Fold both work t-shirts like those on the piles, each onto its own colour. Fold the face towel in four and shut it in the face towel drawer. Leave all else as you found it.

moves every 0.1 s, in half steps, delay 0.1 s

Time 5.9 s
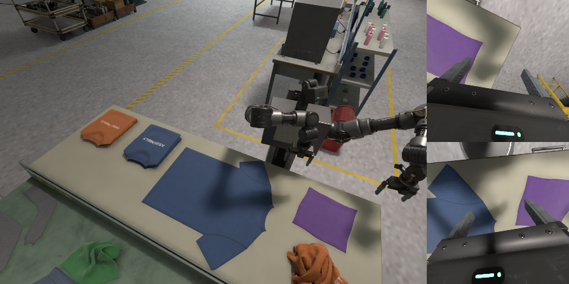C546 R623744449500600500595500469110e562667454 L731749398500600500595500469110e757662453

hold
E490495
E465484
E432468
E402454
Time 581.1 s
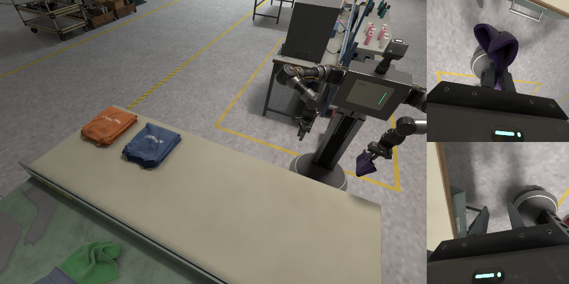C546 R659774522490598480506520598040e621679561 L742760467488599507411486543013e804670443

R551554440468518509500
R550552439470516508500
R552552438469516506500
R552550438469514506500
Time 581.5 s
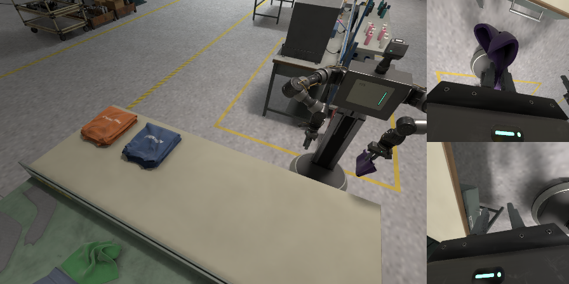C546 R669785510481591463516541590040e632690541 L742760467488599507411486543013e804670443

R550548439471514505503
R552548435471512505500
R554548434471512505497e597566425
R555548431471512505500e601570435
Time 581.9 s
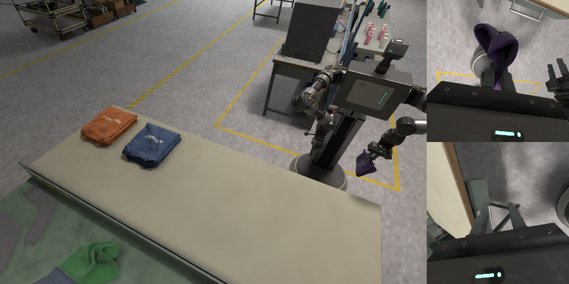C546 R680795497474581447523558578043e649704526 L742760467488599507411486543013e804670443

R553546428472510504500e595566452
R547546429475508505500
R542548429475508505500e562570487
R538550427475506505500e546564496
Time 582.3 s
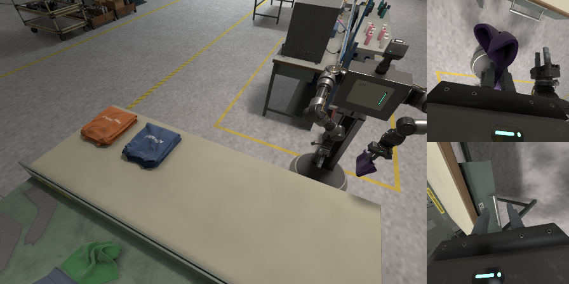C546 R690805483468569436526572565038e665718519 L742760467488599507411486543013e804670443

R533548425478504506503e552544493
R527548422481502507500e555528487
R520546419482502506500e555524487
R513538430486502504495e543524494
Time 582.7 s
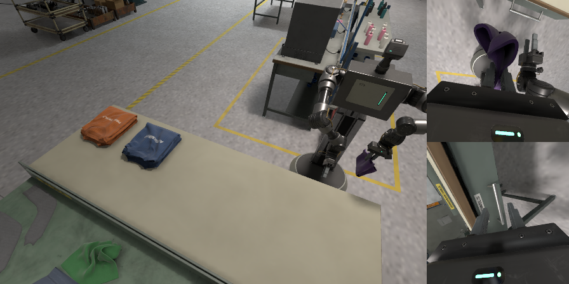C546 R697815467463558428525581552041e676726517 L742760467488599507411486544013e804670443

R505526449490500503500e529518497
R501514474e513508499
R498504489
hold
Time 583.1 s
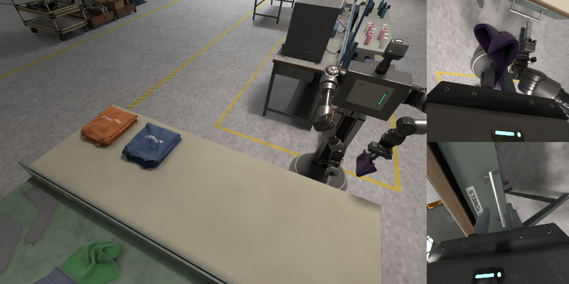C546 R698820459461553425524585548036e680729517 L742759467488599507411486543013e804670443

hold
hold
hold
hold
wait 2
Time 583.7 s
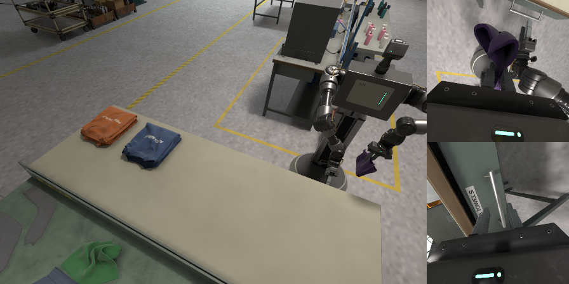C546 R698819458461553425523585548036e680728517 L742760467488599507411486543013e804670443

R499500503
hold
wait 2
R494510485e503504501
R487522470e506510503
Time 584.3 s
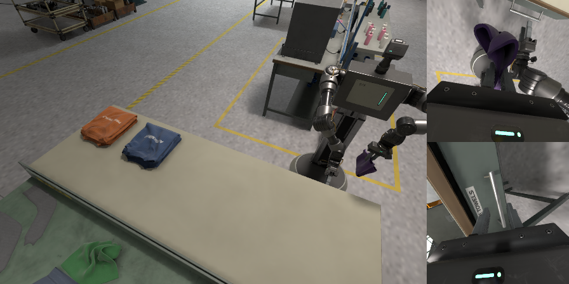C546 R698820458461553425524585548036e680729517 L742759467488599507411486543013e804670443

R482528464e507516505
R481530467e505520509
R482528469e503524510
R483524471e504524511
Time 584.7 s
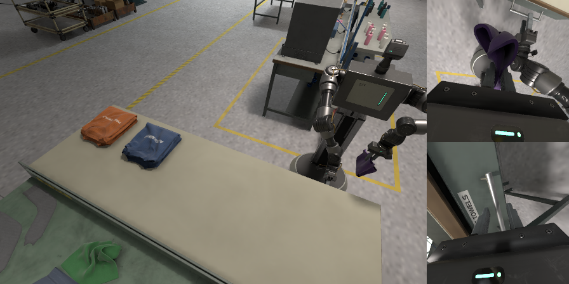C546 R694826451461553425523585548036e682733518 L742760467488599507411486543013e804670443

R489514481
R496506493
hold
hold
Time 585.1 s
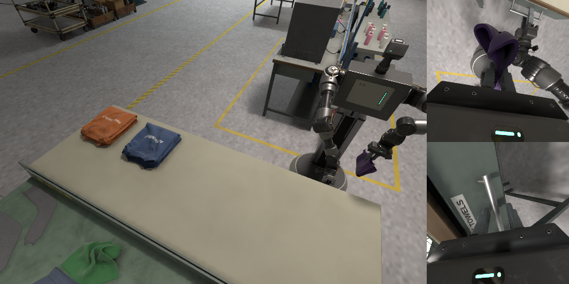C546 R692828448461553425523585548036e682735519 L742760467488599507411486543013e804670443

hold
R500500500500500500491
hold
hold
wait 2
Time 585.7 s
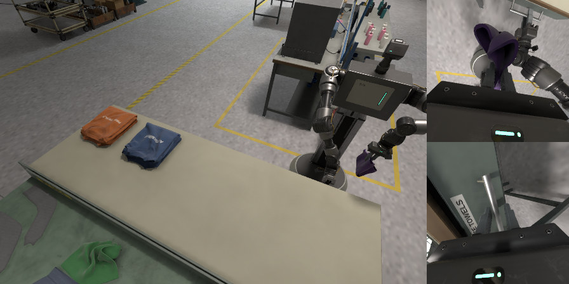C546 R692828448461553425523585548027e682735519 L742760467488599507411486543013e804670443

hold
R500498500499500498491
hold
R500500500500500500500
R500500500
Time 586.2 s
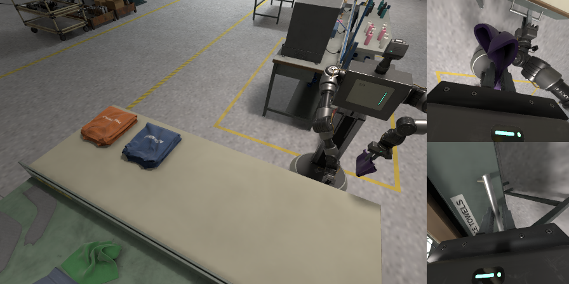C546 R692828448462553424524585547018e682735519 L742760467488599507411486543013e804670443

R500500500500500500491
hold
hold
hold
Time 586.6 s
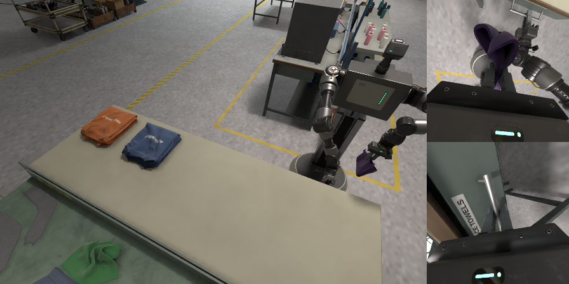C546 R692828448461553424524585547012e682735519 L742760467488599507411486543013e804670443

R501502502500500500494
R501502502500500500494
R501502502500500500494
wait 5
R504502511
R510502522e486506508
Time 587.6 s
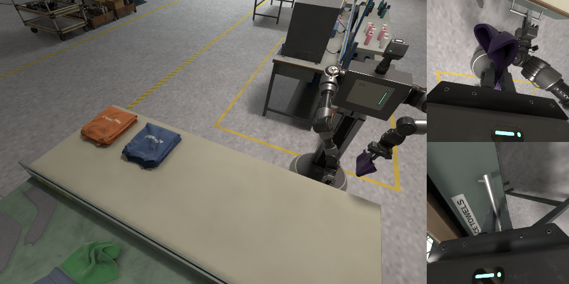C546 R692828448461553424524585547012e682735519 L742760467488599507411486543013e804670443

R517502537e478510513
R522502550
R524502553
R523502551
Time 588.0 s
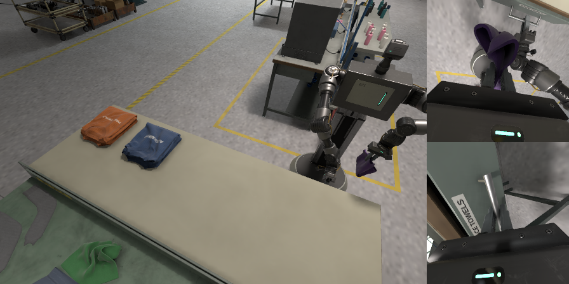C546 R697828456461552424524585547012e679736521 L742760467488599507411486543013e804670443

R522502550
R522502550
R521502548
R522502550
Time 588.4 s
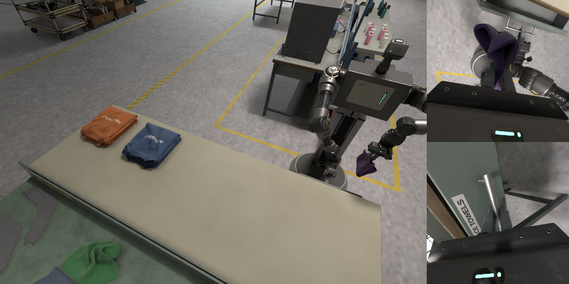C546 R701828464461552424524585547012e677738523 L742760466488599507411486543013e804670443

R520502551
R520502551
R521502548
R522502550
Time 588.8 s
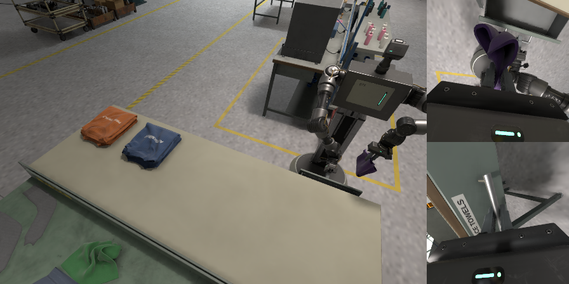C546 R705828474461552424524585547012e676741525 L742760466488599507411486543013e804670443

R523502551
R523502551
R523502551
R525502550
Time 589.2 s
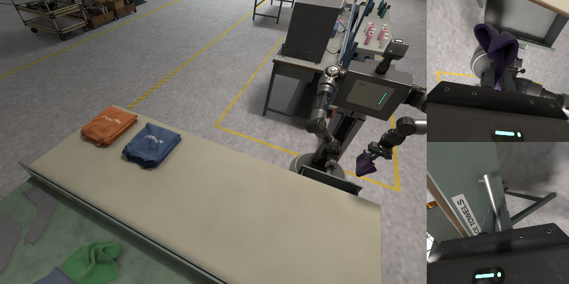C546 R710828483461552424524585547012e677745528 L742760466488599507411486543013e804670443

R521502544
R515502533
hold
R502502508
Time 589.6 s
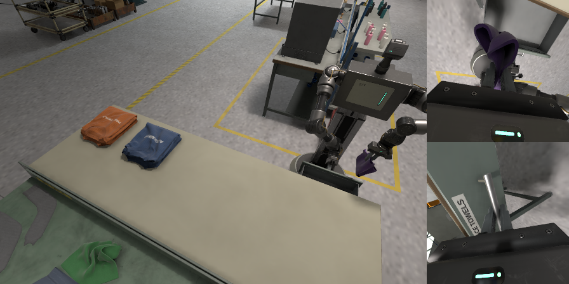C546 R714828490461552424524585547012e677747529 L742760467488599507411486543013e804670443

hold
hold
R505502513
R510502524
R514502531
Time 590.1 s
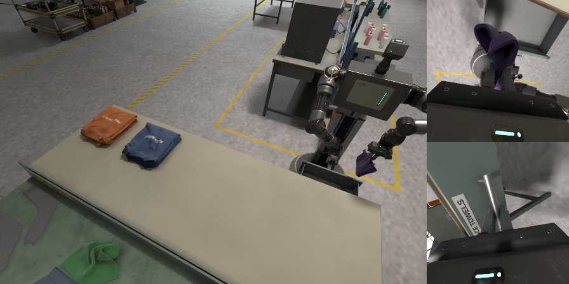C546 R714828491461552424524585547012e678748530 L742760467488599507411486543013e804670443

R514502531
R513502530
R512502528
R507502519
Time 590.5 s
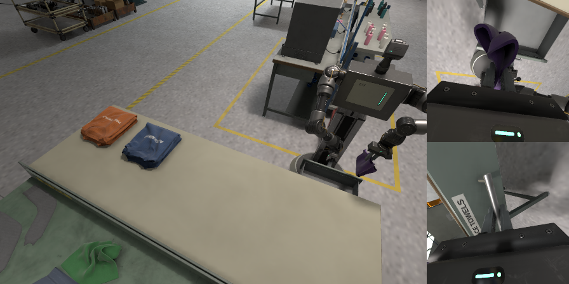C546 R717828497461552424524585547012e679751531 L742760467488599507411486543013e804670443

hold
hold
hold
R504502511e499510510
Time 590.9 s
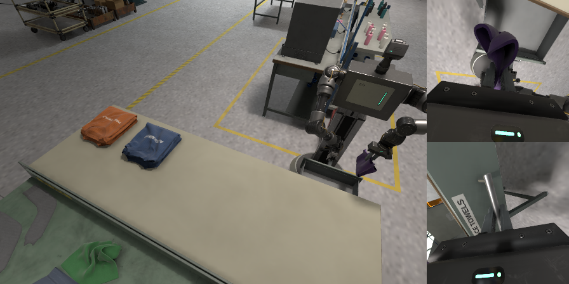C546 R718828498461552424524585547012e679751532 L742760467488599507411486543013e804670443

R508502521
R511502526
R509502527
R511502526
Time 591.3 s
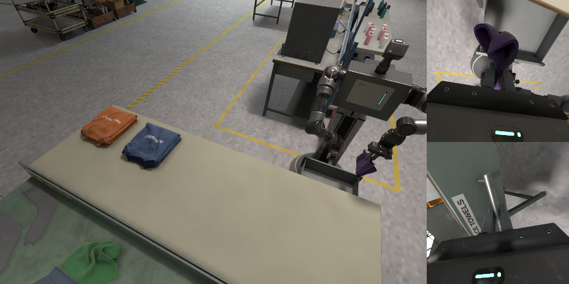C546 R720828502461552424524585547012e680753533 L742760467488599507411486543013e804670443

R511502526
R506502518
hold
hold
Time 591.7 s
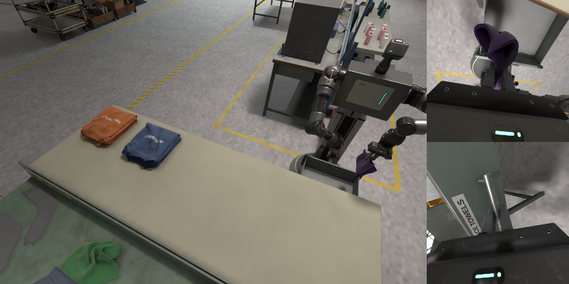C546 R721828505461552424524585547012e681755535 L742760467488599507411486543013e804670443

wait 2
L485504502
L468510505498500501500
R499502503 L447522508497500502500
L433528509495500503500
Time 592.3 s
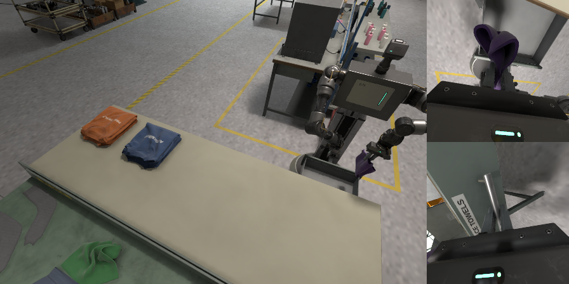C546 R721828505461552424524585547012e681755535 L738761467488599507411486544013e798672443

L428532512
L428534516497500502500
L431536517497500502500
L431538517497500502500
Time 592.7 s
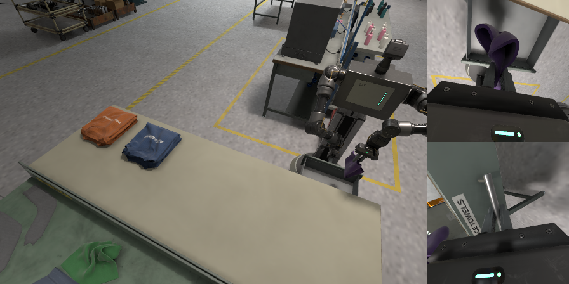C546 R721828505461552424524585547012e681755535 L723768470487599505412486545013e784678447

L433538516497498502500
L434540518
L434542518497500502500e436526533
L435542519
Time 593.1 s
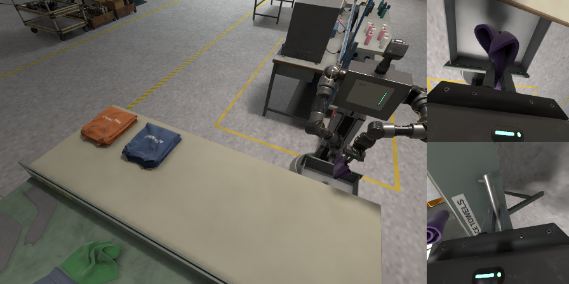C546 R721828505461552424524585547012e681755535 L710776473486599503412486545013e771684453

L438544520
L444546519498498501500
L448554518
L455558519
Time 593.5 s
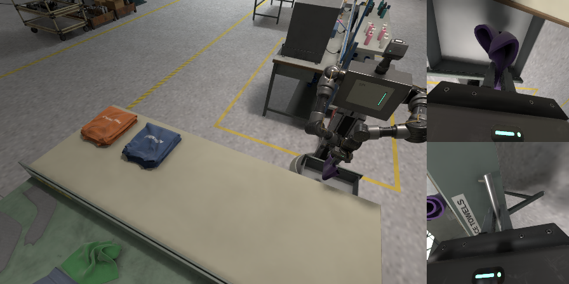C546 R721828505461552424524585547012e681755535 L697787477485599502412486545013e760692460

L463564519
L471566517
L481558511
L487542505
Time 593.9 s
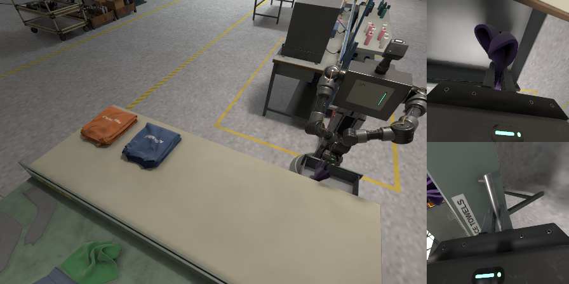C546 R721828505461552424524585547012e681755535 L691798480485599502412486545013e753702467

L494524501
L498508501
hold
hold
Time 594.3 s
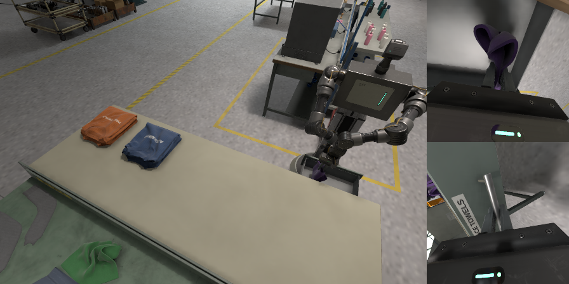C546 R721828505461552424524585547012e681755535 L690803481485599502412486545013e752704468

hold
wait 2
L500508500
L502518499
L503532501502500503500
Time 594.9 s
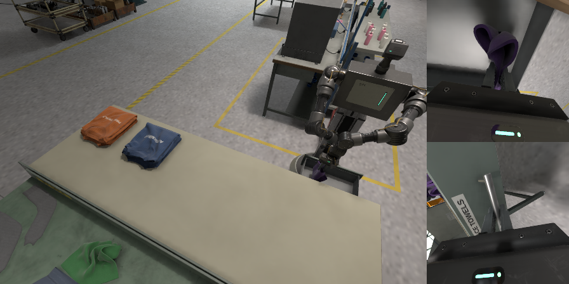C546 R721828505461552424524585547012e681755535 L690804481485599502412486545013e752705468

L504538500503500505500
L513538495502498508500
L517534490503498510500
L522528487505500509500
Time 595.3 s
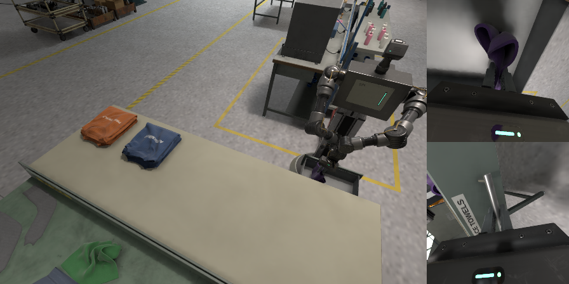C546 R721828505462552424524585547012e681755535 L692812480480598503413481545013e757711466

L527526487505500509500
L528524488506500510500
L528524488506500510500
L528526488506500510500
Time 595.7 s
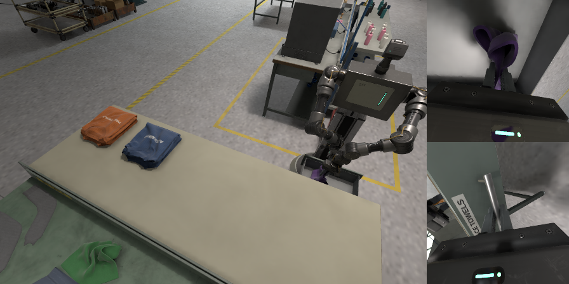C546 R721828505462552424524585547012e681755535 L697817477475596507414474545013e765715460

L529526486503498510500e543518478
L529526486502498508500e534514483
L529526486e531516486
L527528487e524518490
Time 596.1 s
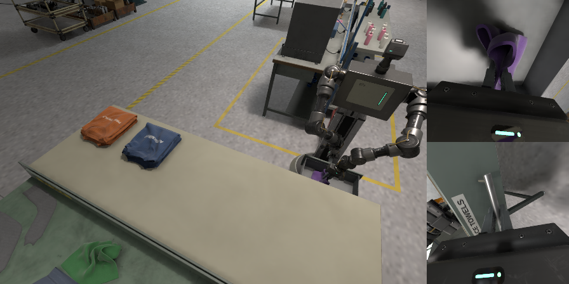C546 R721828505462552424524585547012e681755535 L704823474470595509415469544013e772718457

L528526484501500502500
L522522487
L517514493
L510508497
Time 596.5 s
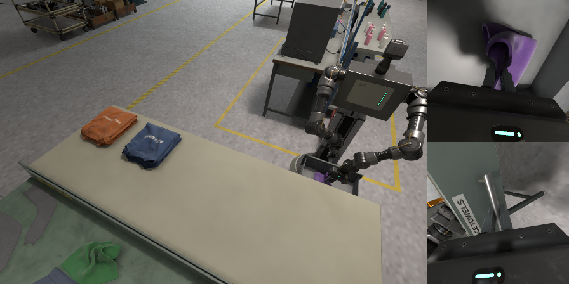C546 R721828505462552424524585547012e681755535 L708827472470595509416469544013e776721455

hold
hold
hold
L503502498498500497514
L509504495498500492520
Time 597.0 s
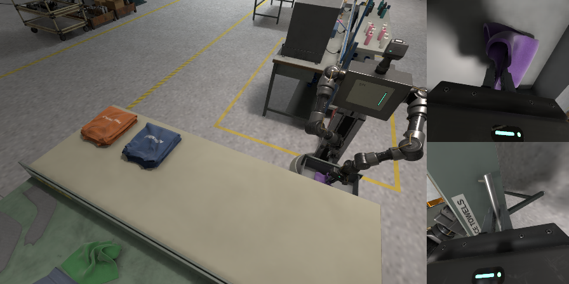C546 R721828505461552424524585547012e681755535 L708827471470595508415470544020e776721455

L510504494496500489500
L513504495494500490516
L515502494494500490500
L516500491494500490518
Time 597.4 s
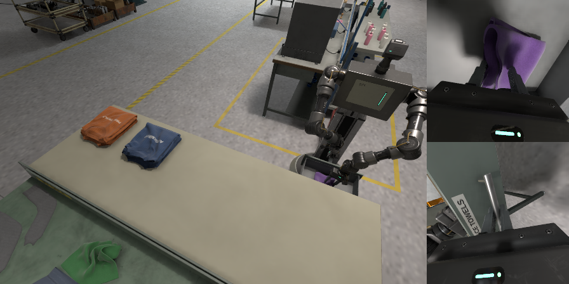C546 R721828505461552424524585547012e681755535 L711828470477597505414478545049e773720456

L516500491495500487500
L516500491494500485519
L520500491494500485500
L520498491493500488500
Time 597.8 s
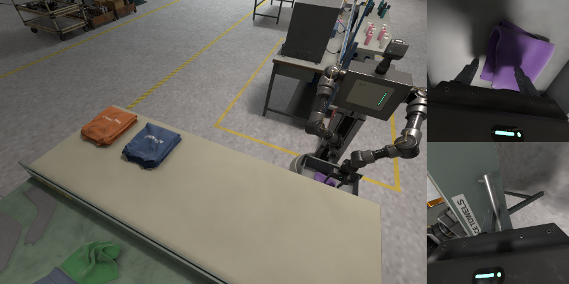C546 R721828505461552424524585547012e681755535 L715828468487599501412489546082e770719458

L515498494495500491500
L505498497
hold
hold
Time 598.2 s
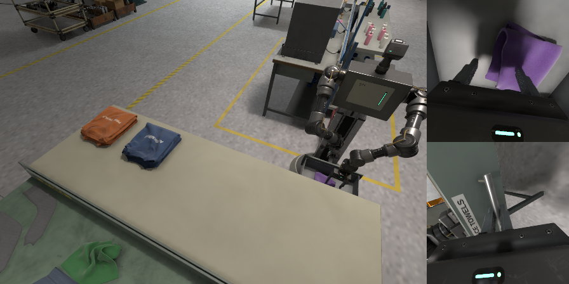C546 R721828505461552424524585547012e681755535 L716828467490600499412492546082e769718458

hold
hold
hold
L501500502
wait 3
L502492499500500500503
L505482497501500502494
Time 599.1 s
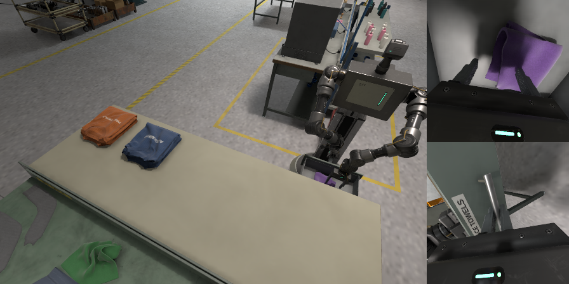C546 R721828505461552424524585547012e681755535 L716828467490600499412492546082e769718458

L509470495
L513462495501500502492
L512456497502500503500
L512456497
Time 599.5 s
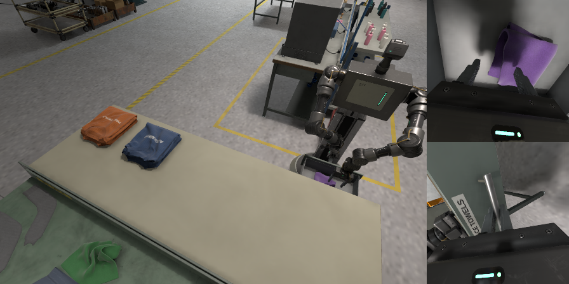C546 R721828505461552424524585547012e681755535 L718821467489599499412490546074e773712454

L513460499502500503500
L513460499501500502496
L513458499502500503500
L511458498
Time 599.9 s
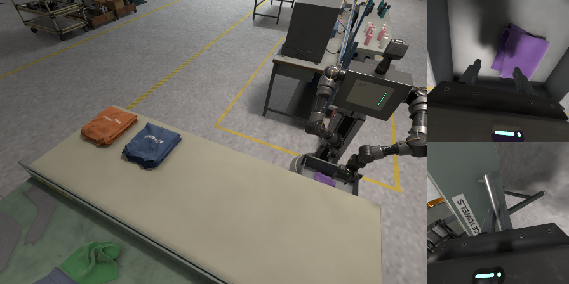C546 R721828505461552424524585547012e681755535 L721813466487599500412488546070e778707450

L511466498e516470488
L506474499501500502500e509476492
hold
L502496499
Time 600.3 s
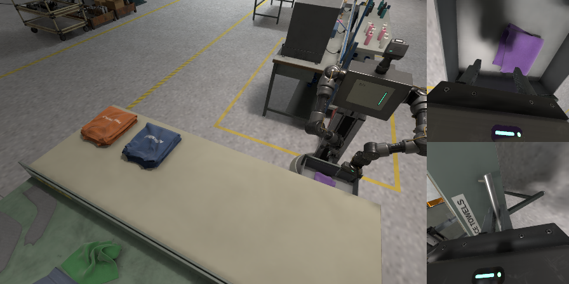C546 R721828505461552424524585547012e681755535 L723806466485599501412486545070e781702448

hold
hold
hold
L505492501
R498502501 L510480501501500497500
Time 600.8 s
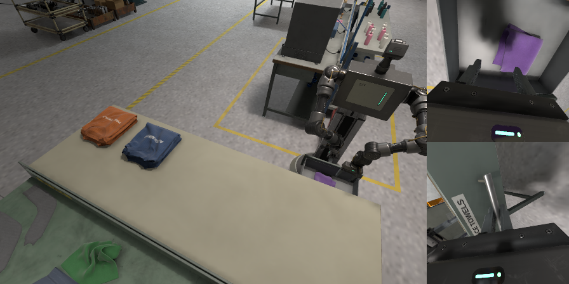C546 R721828505461552424524585547012e681755535 L723806466485599501412486545070e781702448

R496502498 L517466497
R494502494 L521456497
R491502489 L524452498501500497500
R489502485 L526452497500500496500
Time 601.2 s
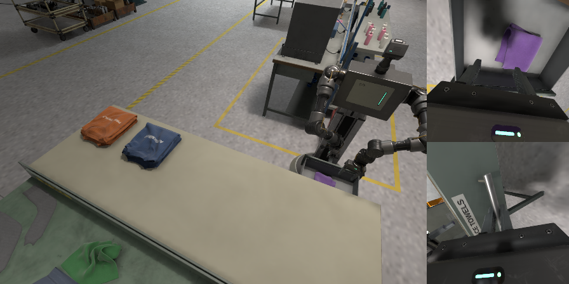C546 R721828505461553424524585547012e680754534 L727799466486599501412487545070e785695446

R487502482 L528454496500500496500
R485502479 L529454495500500496500
R485500474 L532454495500500496500
R484500472 L535456496499500494500
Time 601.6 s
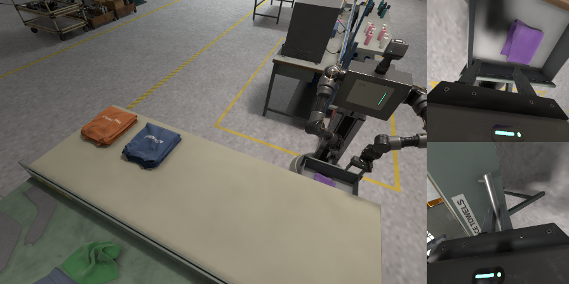C546 R720828501462553424524585547012e679753533 L732789465488599501412489546070e790688444

R482500469 L536460495499500494500e521458497
R479500464 L538462494500500493500
R475500457 L541464495500500493500
R472502452 L540464493500500493500
